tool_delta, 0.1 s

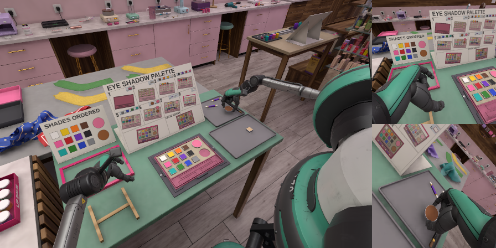R 250 625 861, 0 100 0, -81 0 59, 26, tips 15 18 124, 15 74 126, 6 43 69, -10 40 61, -21 39 55. L -189 551 392, 46 82 34, 60 0 -80, 45, tips 15 -6 124, 15 -87 126, 6 -44 74, -10 -40 66, -22 -39 59. Base. Camera 658, 2 66 75, 100 -3 0

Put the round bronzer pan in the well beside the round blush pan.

R511498486500500498485t500507499i501494499m500500498r500501498l500501499 L500500500t500500500i500500500m500500500r500500500l500500500
